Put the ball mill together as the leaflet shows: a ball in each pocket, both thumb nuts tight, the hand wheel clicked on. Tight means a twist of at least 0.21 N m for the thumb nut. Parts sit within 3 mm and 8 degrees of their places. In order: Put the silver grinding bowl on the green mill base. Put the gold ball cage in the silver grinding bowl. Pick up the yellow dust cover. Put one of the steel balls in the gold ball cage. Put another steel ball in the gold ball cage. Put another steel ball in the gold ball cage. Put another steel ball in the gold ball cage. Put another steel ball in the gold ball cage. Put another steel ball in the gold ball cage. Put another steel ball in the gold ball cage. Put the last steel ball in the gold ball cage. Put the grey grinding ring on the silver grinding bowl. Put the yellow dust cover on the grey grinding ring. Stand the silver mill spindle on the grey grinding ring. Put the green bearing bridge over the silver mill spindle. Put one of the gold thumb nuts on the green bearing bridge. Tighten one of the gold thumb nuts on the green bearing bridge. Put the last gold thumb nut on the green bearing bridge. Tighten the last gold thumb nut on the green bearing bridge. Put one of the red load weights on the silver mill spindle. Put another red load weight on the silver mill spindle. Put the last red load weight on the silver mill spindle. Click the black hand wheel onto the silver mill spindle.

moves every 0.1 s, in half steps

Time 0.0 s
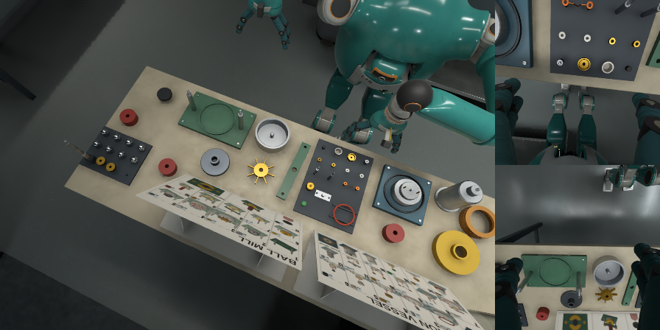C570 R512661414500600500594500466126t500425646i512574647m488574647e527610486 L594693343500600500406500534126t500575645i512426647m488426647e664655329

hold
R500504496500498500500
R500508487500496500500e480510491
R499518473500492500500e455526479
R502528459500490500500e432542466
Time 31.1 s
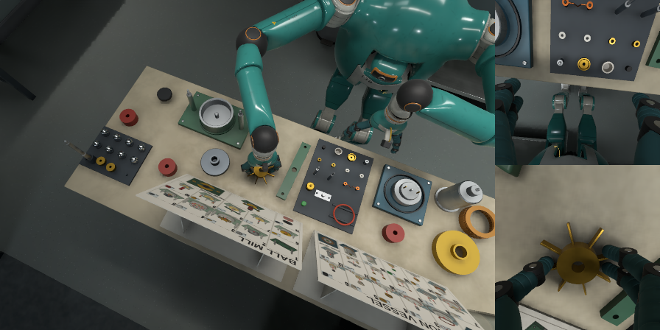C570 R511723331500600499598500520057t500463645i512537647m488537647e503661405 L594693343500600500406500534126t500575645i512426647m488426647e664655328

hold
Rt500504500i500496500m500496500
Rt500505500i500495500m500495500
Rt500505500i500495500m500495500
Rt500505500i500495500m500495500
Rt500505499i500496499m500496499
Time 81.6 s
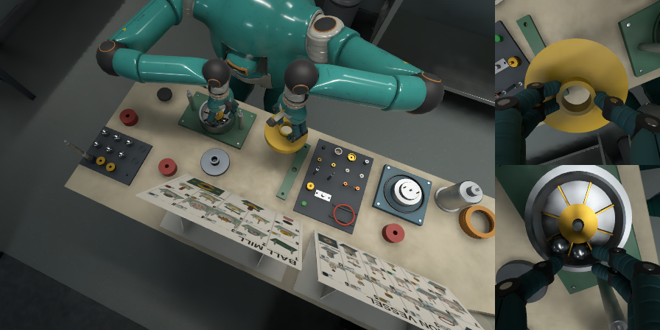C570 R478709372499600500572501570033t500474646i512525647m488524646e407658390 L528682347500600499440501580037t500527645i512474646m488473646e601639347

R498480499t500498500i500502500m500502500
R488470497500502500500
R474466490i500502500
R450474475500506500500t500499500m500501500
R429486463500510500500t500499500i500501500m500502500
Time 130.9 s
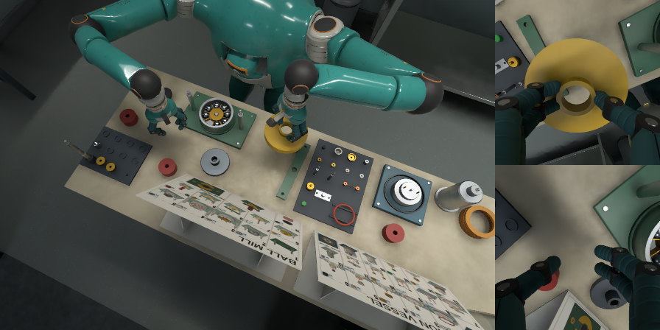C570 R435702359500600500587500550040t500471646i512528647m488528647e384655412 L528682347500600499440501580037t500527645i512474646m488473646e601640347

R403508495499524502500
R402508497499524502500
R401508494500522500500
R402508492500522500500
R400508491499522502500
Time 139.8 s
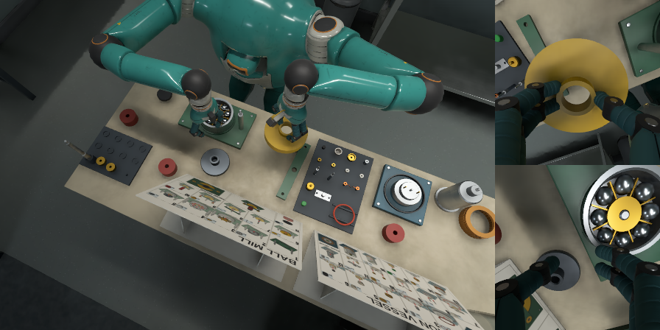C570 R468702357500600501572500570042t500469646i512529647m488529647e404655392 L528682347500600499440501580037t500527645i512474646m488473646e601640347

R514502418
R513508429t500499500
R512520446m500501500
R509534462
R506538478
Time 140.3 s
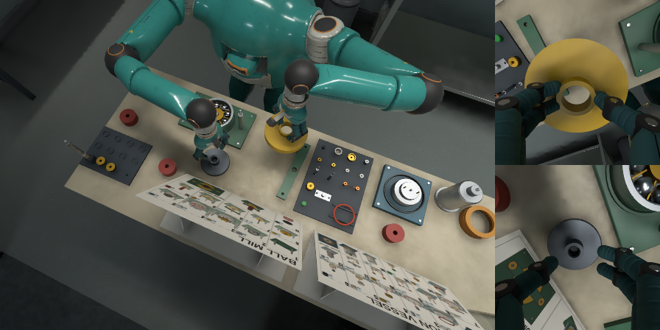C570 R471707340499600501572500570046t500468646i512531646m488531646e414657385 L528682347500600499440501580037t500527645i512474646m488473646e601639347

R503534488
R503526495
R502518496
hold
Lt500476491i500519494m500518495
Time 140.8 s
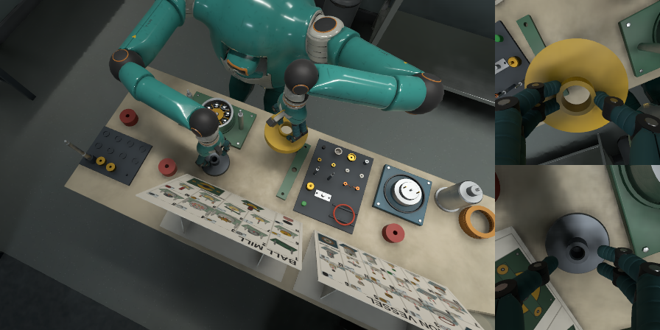C570 R472713338499600500572500570046t500468646i512531646m488531646e415660385 L528682347500600499440501580037t500527645i512474646m488473646e601639347

R500500500
hold
hold
R498510499
R496520498
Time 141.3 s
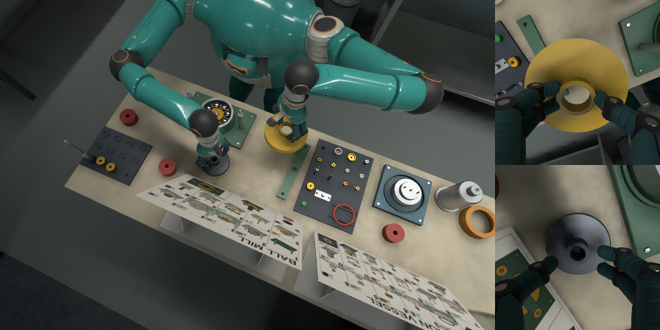C570 R472714338500600500572500570046t500468646i512531646m488531646e415661385 L528682347500600499440501580037t500527645i512474646m488473646e601639347

R496528498
R498532499
R498528499
R498520499
R500510500
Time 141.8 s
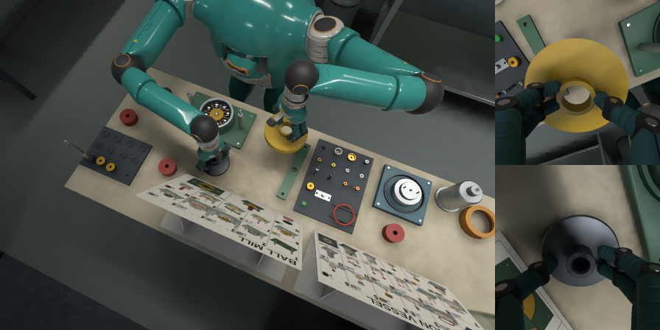C570 R471721337499600500572500570046t500468646i512531646m488531646e414665385 L528682347500600499440501580037t500527645i512474646m488473646e601639347

hold
hold
Rt500505499i500496500m500496500
Rt500506499
Rt500506500i500495500m500495500
Rt500504500i500496500m500496500
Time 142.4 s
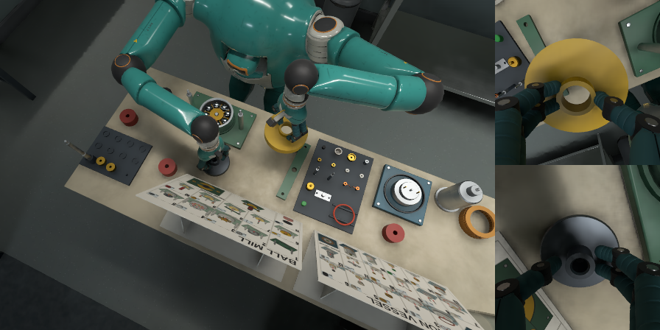C570 R471721338500600500572500570037t500473645i512527646m488527646e414665385 L528682347500600499440501580037t500527645i512474646m488473646e601639347

Rt500504500i500496500m500496500
Rt500505500i500496500m500496500
Rt500505500i500496500m500496500
Rt500505500i500496500m500496500
Rt500505500i500501500m500496500
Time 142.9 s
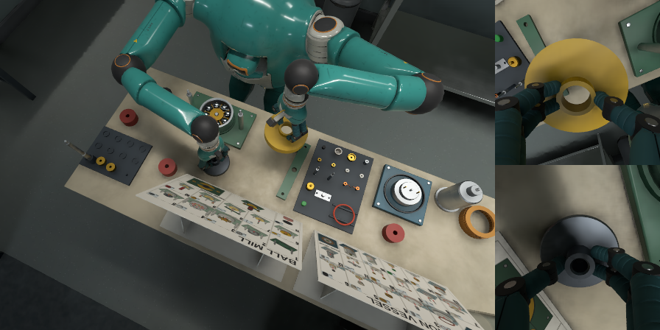C570 R471721338500600500572500570026t500480645i512523647m488522646e414665385 L528682347500600499440501580037t500527645i512474646m488473646e601639347

Rt500499500m500496500
Rt500499500m500496500
Rt500506498i500494499m500496499
Rt500516495i500488497m500490497
hold
Rt500516494i500488497m500489496
Rt500516493i500486496m500488495
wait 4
R500494500
R502488501
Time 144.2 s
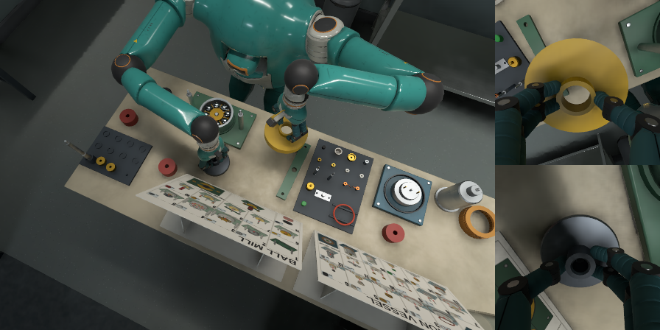C570 R471721337499600500572500570021t500482645i512522646m488519646e414665385 L528682347500600499440501580037t500527645i512474646m488473646e601640347

R502478501t500517492i500486495m500487495
R502468501t500519491i500483494m500486495
R500460500t500522490i500481493m500484494
R499448502t500522489m500483494
R499442502i500480493
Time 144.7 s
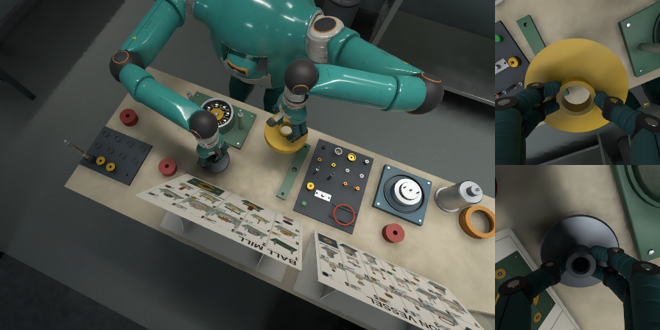C570 R471713338500600500572500570021t500483645i512523647m488518646e415661385 L528682347500600499440501580037t500527645i512474646m488473646e601639347

R499440506
R502444523
R501448540
R502464558
R499482568
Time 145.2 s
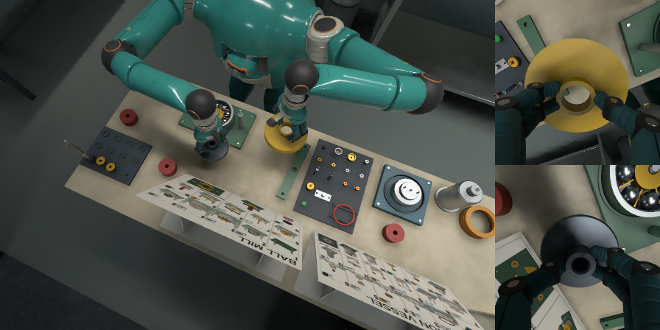C570 R471701346499600500572501570020t500483645i512522647m488518646e411654387 L528682347500600499440500580037t500527645i512474646m488473646e601639347

R499492572
R499494572
R501494573
R500492571
R498492565
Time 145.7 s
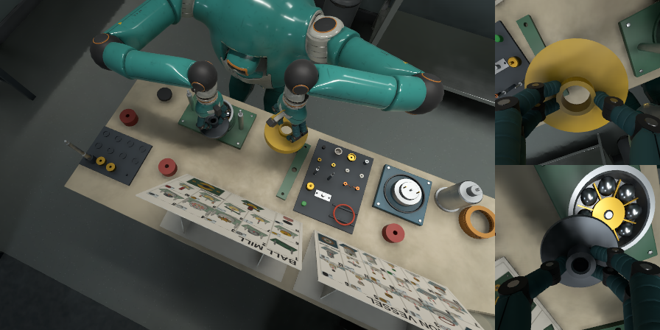C570 R471700365499600499572501570020t500483645i512522647m488518646e403654392 L528682347500600499440500580037t500527645i512474646m488473646e601640347

R498494561
R501498555
R502500547
R501506531
R501512518
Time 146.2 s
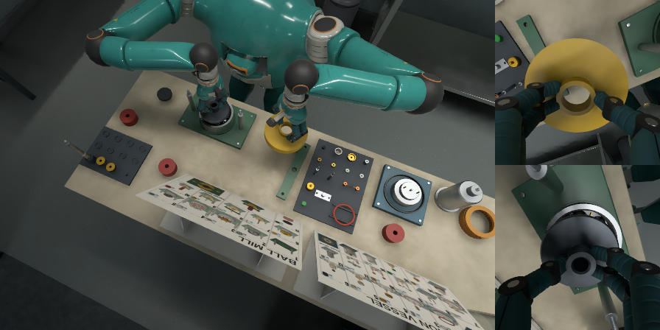C570 R471701378499600499572501570020t500483645i512522647m488518646e400654395 L528682347500600499440501580037t500527645i512474646m488473646e601639347

R501512507
R503508503
R502502501
hold
hold
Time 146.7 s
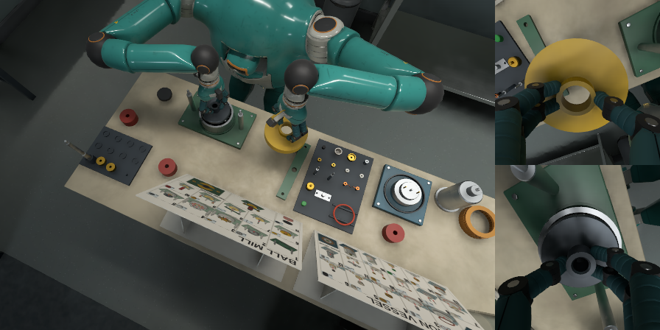C570 R472704379500600500572500570020t500483645i512522647m488518646e400656395 L528682347500600499440501580037t500527645i512474646m488473646e601639347

R500496500
R500498500
R500500500
R500502500
R500502500
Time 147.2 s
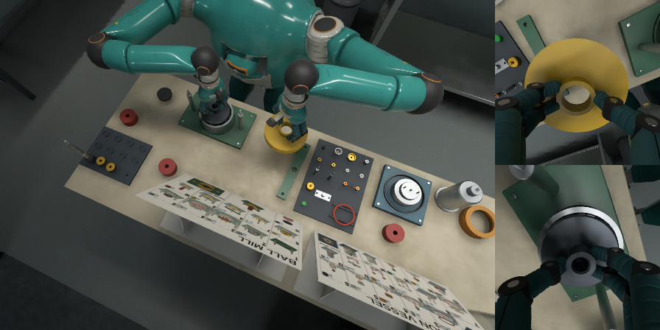C570 R472706379499600500572500570020t500483645i512522647m488518646e400656395 L528682347500600499440501580037t500527645i512474646m488473646e601639347

R499502502
R499502502
R500502500
R502502501
R501504503
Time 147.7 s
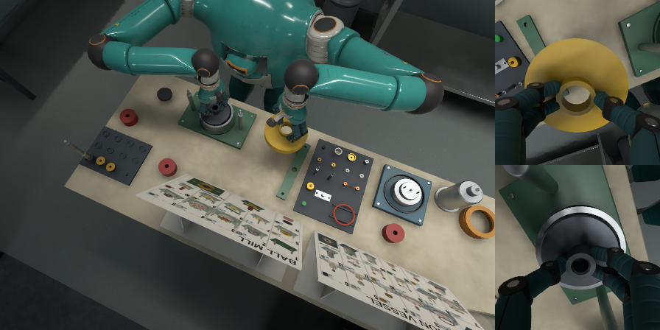C570 R472707379500600500572500570020t500483645i512522646m488518646e400657395 L528682347500600499440501580037t500527645i512474646m488473646e601639347

R499506502
R500494500
R499492502
hold
hold
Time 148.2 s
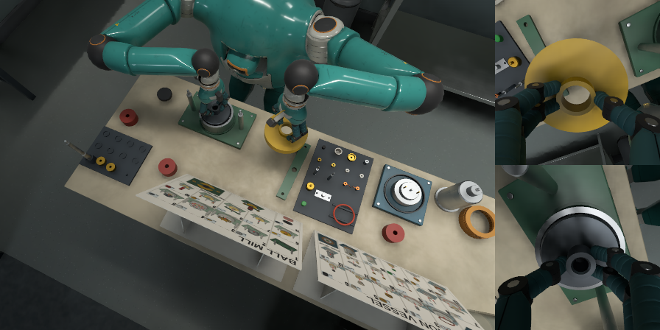C570 R472707379500600500572500570020t500483645i512522647m488518646e400657395 L528682347500600499440500580037t500527645i512474646m488473646e601640347

hold
hold
hold
Rt500521490i500480492
hold
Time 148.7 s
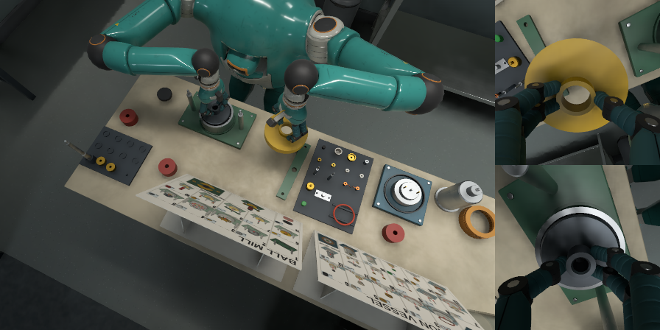C570 R472707379500600500572500570020t500483645i512522647m488518646e400657395 L528682347500600499440501580037t500527645i512474646m488473646e601639347

R499500502t500513495i500487496m500490497
Rt500502499i500498499m500498499
Rt500499500i500501500m500501500
Rt500498500i500503500m500503500
Rt500497500i500504500m500504500
Rt500493500i500506500m500506500
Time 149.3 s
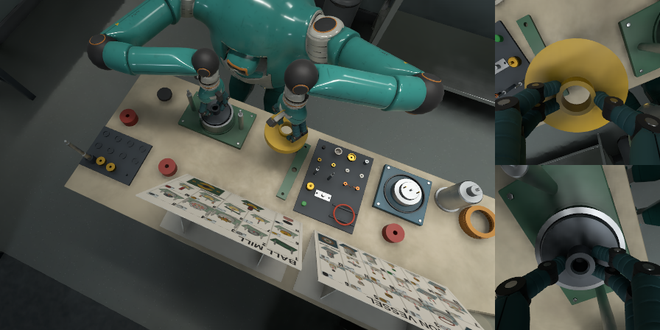C570 R472707379500600500572500570026t500480645i512525647m488521647e399657395 L528682347500600499440501580037t500527645i512474646m488473646e601639347

Rt500490500i500506500m500509500
Rt500492500i500502500m500506500
Rt500496500
hold
R500496500
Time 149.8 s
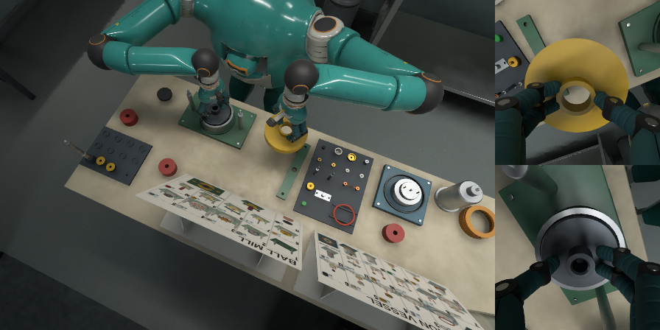C570 R472707379500600500572500570042t500470646i512529647m488529647e399657395 L528682347500600499440501580037t500527645i512474646m488473646e601640347

R500484500
R498470499t500499500i500501500m500501500
R492454494
R477448483499504497500t500498500
R452456465499512497500m500501500
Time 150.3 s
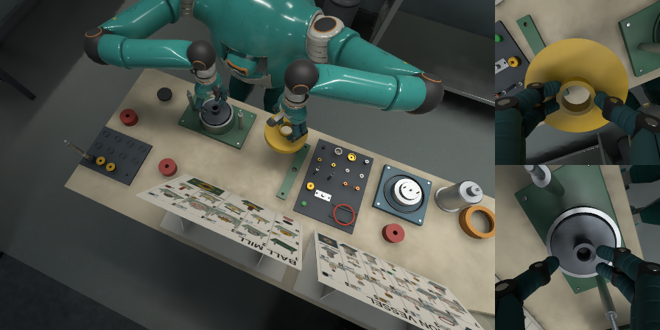C570 R469698378500600500572500569043t500469646i512530647m488530647e398653396 L528682347500600499440501580037t500527645i512474646m488473646e601639347

R429472449500518500500
R418484444500520500500
R415492445500522500500i500501500m500501500
R413494451499524502500
R410498461499524502500
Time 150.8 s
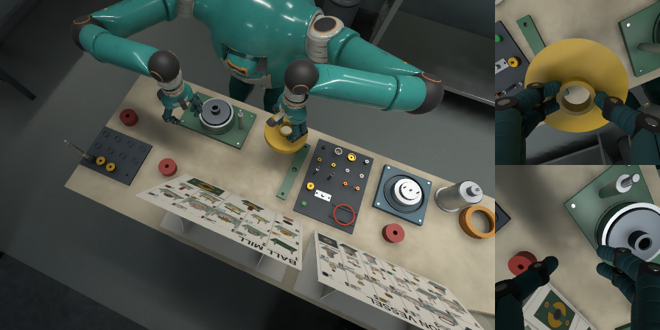C570 R448693364501600500584500554045t500468646i512530647m488530647e389652406 L528682347500600499440501580037t500527645i512474646m488473646e601640347

R404500475500524500500
R399502489500524500500
R399502495499524502500
R398502497499522502500
R396504496499524502500
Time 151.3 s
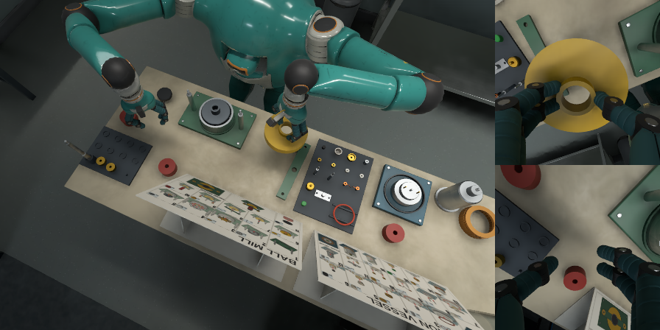C570 R421694360501600500594499534045t500468646i512531647m488531647e379653419 L528682347500600499440501580037t500527645i512474646m488473646e601639347

R395504498500524500500
R396504500500524500500
R398502501499524502500
R401502500499524502500
R404502497500522500500
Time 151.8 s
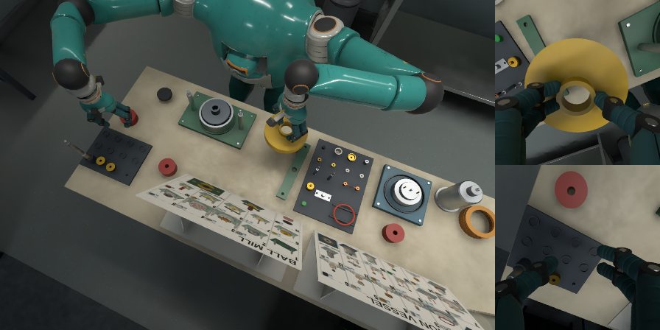C570 R396695360501600499599499514045t500468646i512531647m488531647e374653430 L528682347500600499440501580037t500527645i512474646m488473646e601639347

R409504493500520500500e497494512
R416506487501516503500
R428504480499510502500
R440508477
R454504476
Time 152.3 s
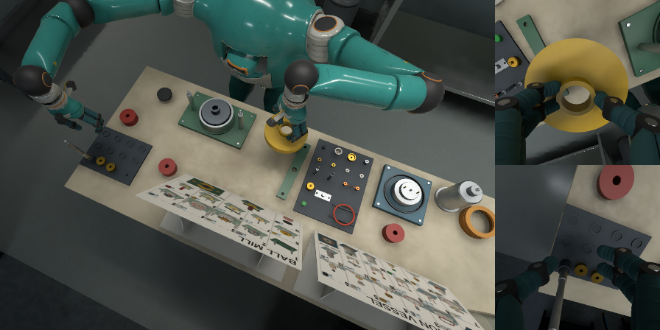C570 R372696356501600500600499500045t500468646i512531647m488531647e375653429 L528682347500600499440501580037t500527645i512474646m488473646e601639348

R466502482
R478502485
R486500491
hold
R498500499
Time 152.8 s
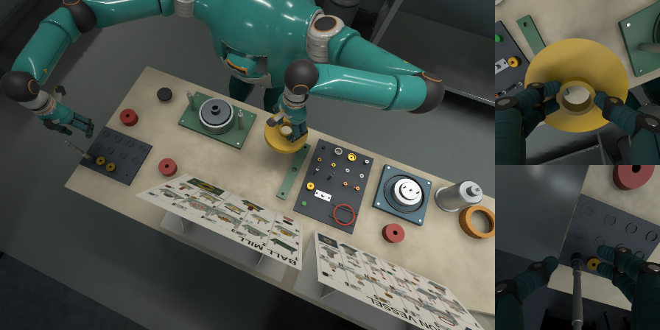C570 R367696353501600499600499500045t500468646i512531647m488531647e376654425 L528682347500600499440501580037t500527645i512474646m488473646e601639348

hold
R500500500
L497498501
L492498503
L485498508500502500500
L476498513500504500500
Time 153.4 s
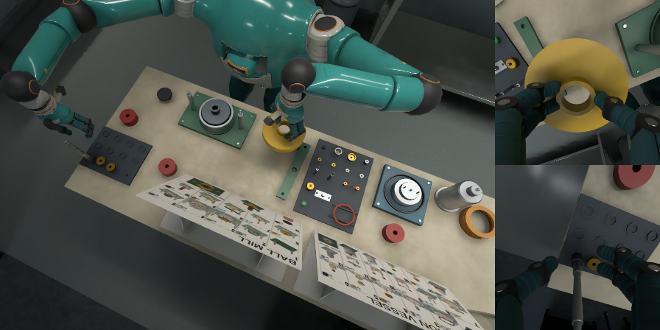C570 R367696353500600499600500500045t500468646i512531647m488531647e376654425 L525682349500600499441501581037t500527645i512474646m488473646e599639346

L468498516500504500500
L461496522500504500500
L452496526500506500500
L444496531500508500500
L436496532500508500500
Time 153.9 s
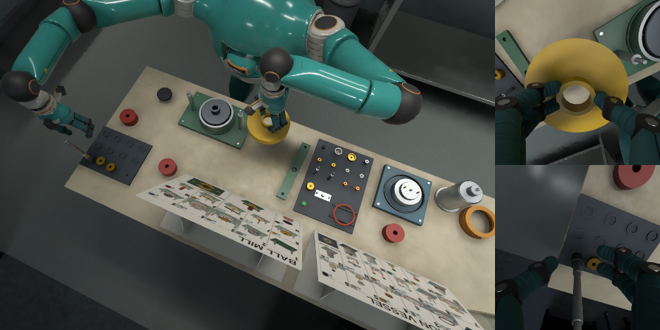C570 R367696353500600499600500500045t500468646i512531647m488531647e376654425 L513682355500600499446501584037t500527645i512474646m488473646e586638340

L433496535500508500500
L433496535500508500500e420488483
L430496536501508503500e419486489
L430496536501508503500e417490493
L434496538499510502500e419488498
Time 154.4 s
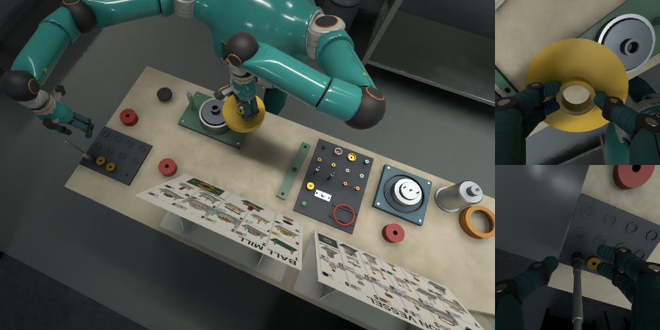C570 R367697353500600499600500500045t500468646i512531647m488531647e376653425 L494681365500600499453501588037t500527645i512474646m488473646e564635335

L436500539500510500500e420492500
L438494539500510500500e422488506
L438496538500512500500e425492509
L437500535500512500500e426496512
L442512530502510501500e435502512
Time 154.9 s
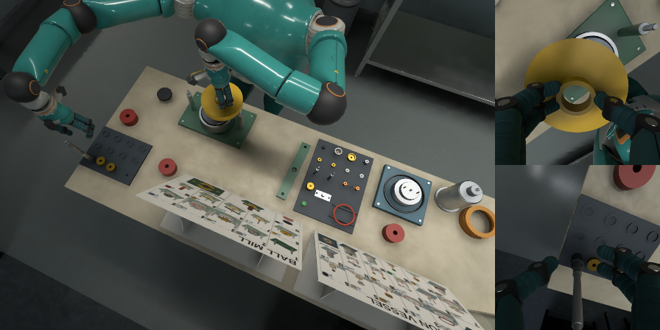C570 R366696353500600499600500500045t500468646i512531647m488531647e376654425 L477681375501600499462501593037t500527645i512474646m488473646e542634337

L453524525499508502500
L470542517499506502500
L485546508
L497546503
L499542502
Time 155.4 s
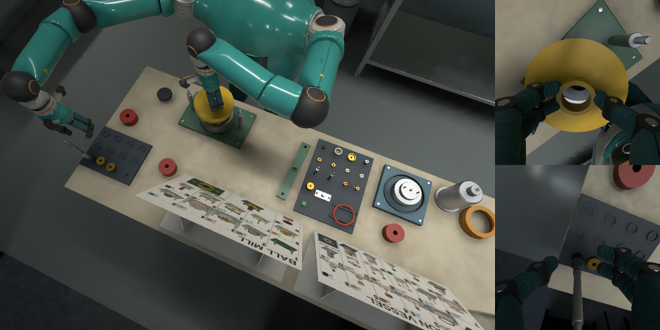C570 R367697353500600499600500500045t500468646i512531647m488531647e376654425 L472692378500600499465501594037t500527645i512474646m488473646e534638338

L499534502
L501526503
L502520501
L500516500
L500510500
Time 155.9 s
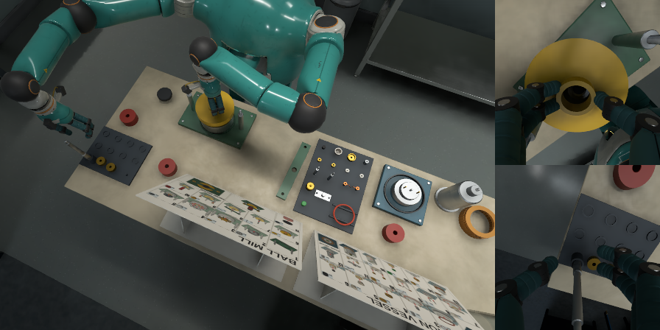C570 R367696353500600499600500500045t500468646i512531647m488531647e376654425 L472699379500600499465501594037t500527645i512474646m488473646e533643337

L500504500
hold
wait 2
L499500502
L500504504
L500508504
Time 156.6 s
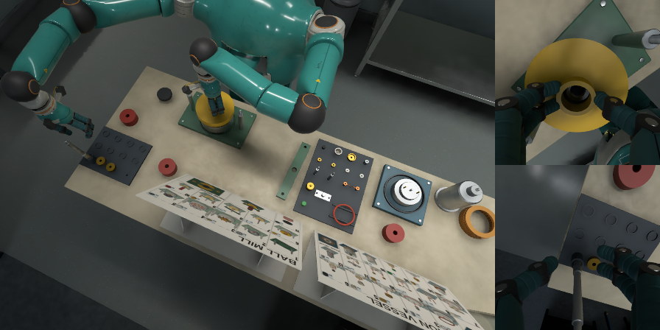C570 R366696353500600499600500500045t500468646i512531647m488531647e376654425 L472700379500600499465501594037t500527645i512474646m488473646e533643337

L499510502
L500510500
L502510501
L502510501
L500508500
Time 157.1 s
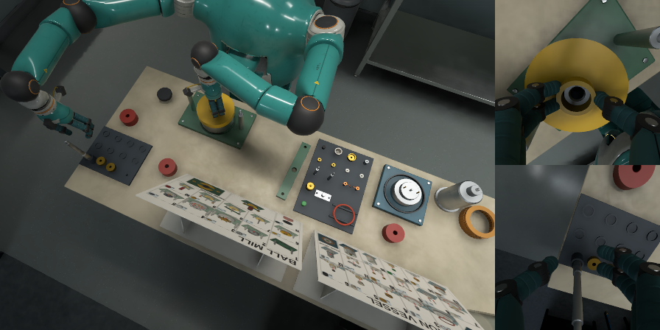C570 R367696353500600499600500500045t500468646i512531647m488531647e376654425 L472703379500600499465501594037t500527645i512474646m488473646e533645336

L498508499
L500510500
L500510500
L500508500
L500508500
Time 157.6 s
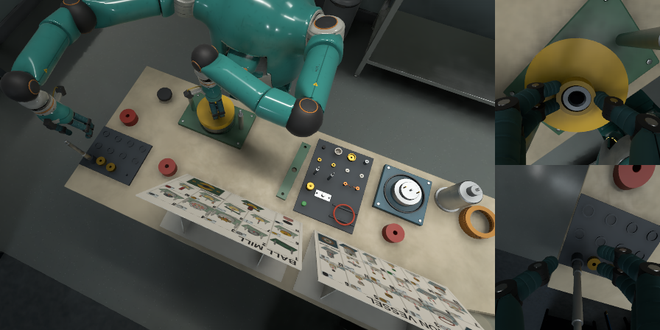C570 R367696353500600499600500500045t500468646i512531647m488531647e376654425 L472706379500600499465501594037t500527645i512474646m488473646e532647336

L500510500
L500510500
L500498500
hold
hold
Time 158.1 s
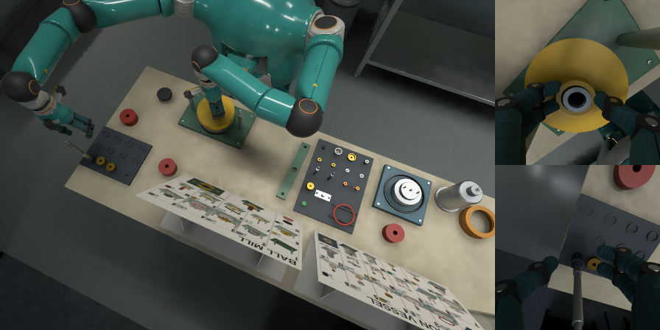C570 R366697353500600499600500500045t500468646i512531647m488531647e376654425 L472706379500600499465501594037t500527645i512474646m488473646e532647336

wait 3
L500500500t500483495i500514496m500513496
Lt500495499i500504499m500504499
L500500500t500501500i500499500m500499500
Lt500502500i500498500m500498500
Lt500503500i500497500m500497500
Lt500504500i500496500m500496500
Lt500508500i500492500m500493500
Lt500506500i500494500
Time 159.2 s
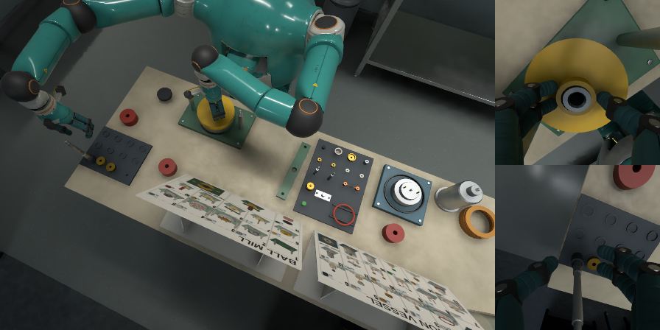C570 R367696353500600499600500500045t500468646i512531647m488531647e376654425 L472706379500600499465501594048t500533645i512468646m488468646e532647336

hold
hold
L500498500
L500488500
L501474498m500500501
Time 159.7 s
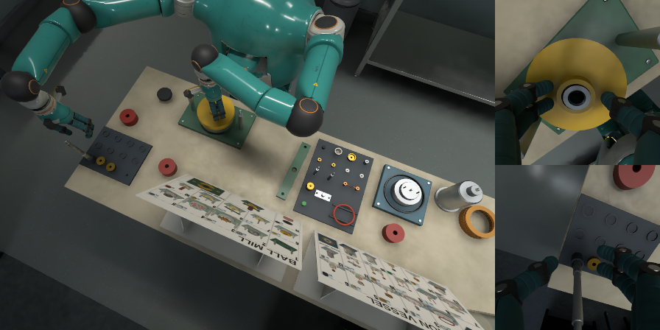C570 R366697353500600499600500500045t500468646i512531647m488531647e376654425 L472704379500600499465501594056t500536645i512464646m488464646e532647336

L501454498
L503438499t500499500i500501500m500501500
L510422493501498498500t500496500i500503500m500503499
L524420481501492498500t500500501i500500501m500501499
L549444461502484501500t500496500i500503500m500503500
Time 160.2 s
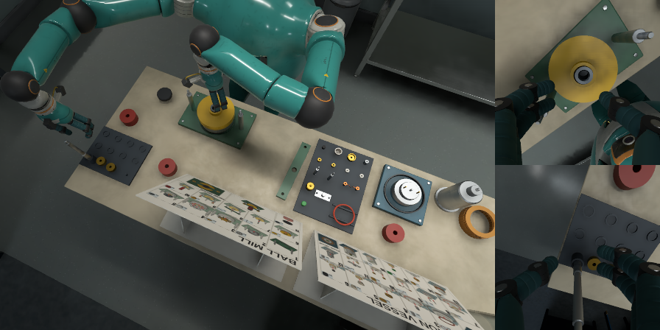C570 R366697353501600499600499500045t500468646i512531647m488531647e376654425 L475686376500600500461500592053t500535645i512465647m488466646e537638337

L571470447502478501500t500499500i500501500m500500501
L580490438501476498500t500499500m500501501e600496489
L576496436498476499500t500499500
L574500435500476500500t500501500m500501500
L577502434501474498500t500499500
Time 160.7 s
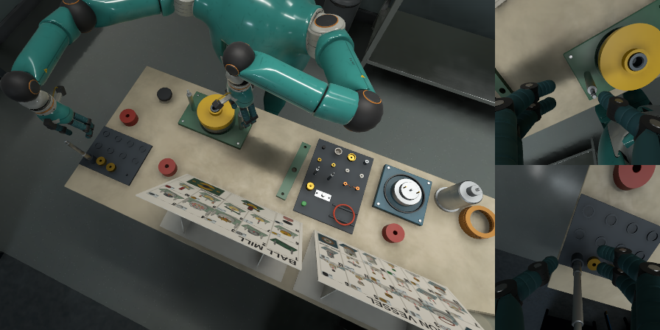C570 R366697353501600499600499500045t500468646i512531647m488531647e377653425 L494684361499600500444500583050t500533645i512467646m488467647e563638335

L580500433501474498500t500501500i500501500m500501500
L579502435498476499500t500499500
R500500496 L579510440498476499500t500496499i500503499m500504499
R498500490t500501500i500499500m500499500 L579516444501476498500t500499500i500500501m500501500
R499502484 L582522448501474498500t500497500i500503500m500503500e586506538
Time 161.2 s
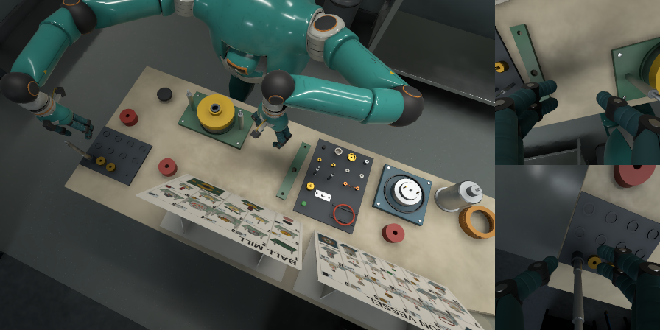C570 R366697351500600499600500500045t500469646i512531647m488530647e377653424 L518686343500600501424499565046t500531645i512468647m488469647e589641340

R499502479 L584528451498474499500t500501500i500500501m500500501
R500502476t500504499i500497499m500497499 L582532456498476499500t500497500i500503500m500503500
R499502473t500501500i500499500m500499500 L578538461500476500500t500499500i500501500m500501500
R498504471t500504500i500497500m500497500 L564552466500480500500t500500501
R498502471t500501500 L547562475498486499500
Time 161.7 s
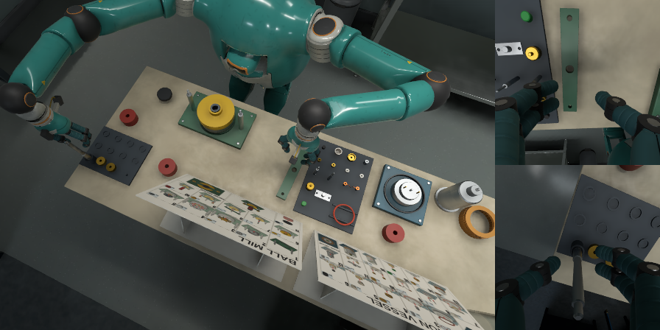C570 R366697344501600499600499500039t500472645i512528646m488528646e381654416 L538698332500600500412500548043t500530646i512470647m488470647e608644352

R497502472t500504500i500497500 L525566485498492499500t500501500
R496500476t500500501i500500501m500501500 L510562493
R499500479t500500501i500499500m500499500 L501554498
R499500484t500501500 L499542497500500500500
R499500488t500500499 L499530497
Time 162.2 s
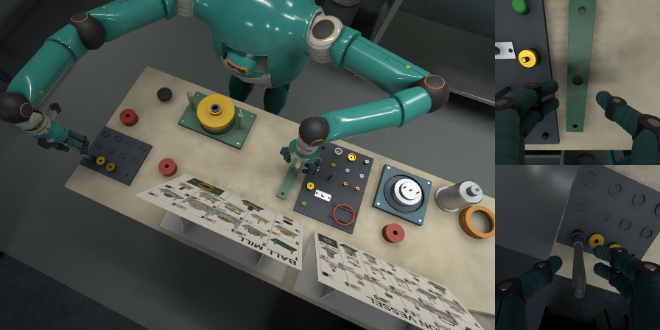C570 R365697339501600499600499500036t500473646i512526647m488527646e386653409 L540712330500600500411500546044t500531645i512470647m488470647e611648353

R499500493 L500518500
R500500496t500499500 L502508501
hold
L500500500
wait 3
R498502499t500504500i500496500m500496500
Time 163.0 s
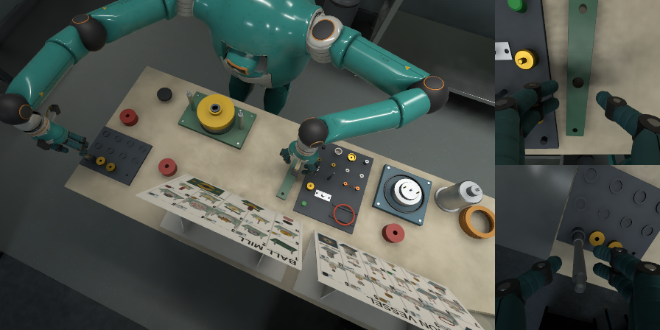C570 R365697338500600499600500500036t500473646i512526647m488526646e387653408 L540714330500600500411500546044t500531645i512470647m488470647e611648352

Rt500505500i500495500
Rt500505500i500495500m500496500
Rt500505500i500495500m500496500
Rt500505500i500495500m500496500
Rt500505500i500495500m500496500
